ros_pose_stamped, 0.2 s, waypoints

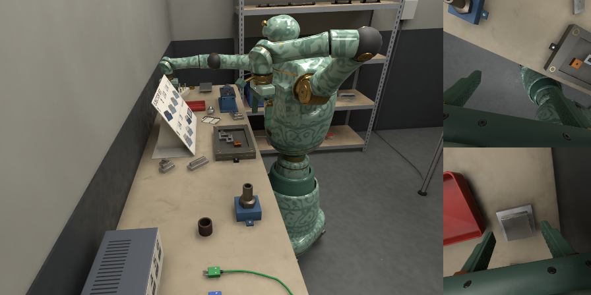R 597 -527 57, 0 1 -100, 97 -23 0, 72. L 343 339 257, 0 0 -100, 0 -100 0, 110. Base. Camera 693 1188 662, -20 -84 -50, -97 25 -4
right_pose: {position: {x: 0.5966, y: -0.5271, z: 0.0566}, orientation: {x: -0.785, y: -0.619, z: -0.001, w: 0.003}}
right_gripper: {position: 0.0725}
left_pose: {position: {x: 0.3434, y: 0.3390, z: 0.2575}, orientation: {x: 1.000, y: 0.000, z: 0.000, w: 0.000}}
left_gripper: {position: 0.1100}
base: {forward: 0.0000, left: 0.0000, turn_left: 0.000}

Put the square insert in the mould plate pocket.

right_pose: {position: {x: 0.5961, y: -0.5291, z: 0.0326}, orientation: {x: -0.785, y: -0.619, z: 0.000, w: 0.003}}
left_pose: {position: {x: 0.3434, y: 0.3391, z: 0.2573}, orientation: {x: 1.000, y: 0.000, z: 0.000, w: 0.000}}
base: {forward: 0.0001, left: 0.0006, turn_left: 0.000}
